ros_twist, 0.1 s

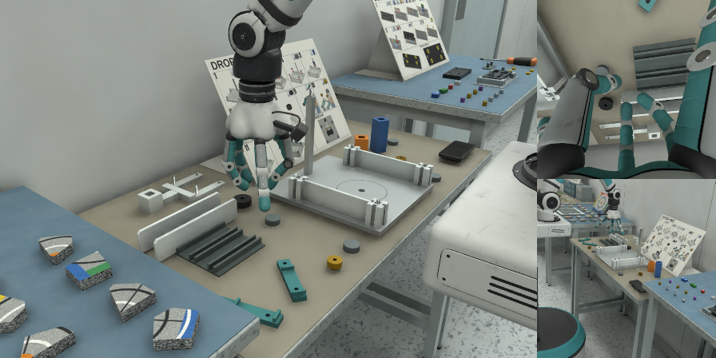R 521 57 115, 2 0 -100, 89 46 2, 31, tips 0 -24 147, 112 -37 130, 14 19 147, -14 19 147, -113 -36 129. Base. Camera 36 642 471, 56 -71 -42, -79 -62 0

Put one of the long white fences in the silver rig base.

twist: {linear: {x: 0.081, y: 0.108, z: -0.006}, angular: {x: 0.03, y: -0.05, z: -0.72}}
gripper: {position: 0.031}
thumb: {thumb_x: 0.000, thumb_y: 0.000, thumb_z: 0.000}
index: {index_x: 0.000, index_y: 0.000, index_z: 0.000}
middle: {middle_x: 0.000, middle_y: 0.000, middle_z: 0.000}
ring: {ring_x: 0.000, ring_y: 0.000, ring_z: 0.000}
little: {little_x: 0.000, little_y: 0.000, little_z: 0.000}
cmd_vel: {linear: {x: 0.000, y: 0.000}, angular: {z: 0.00}}
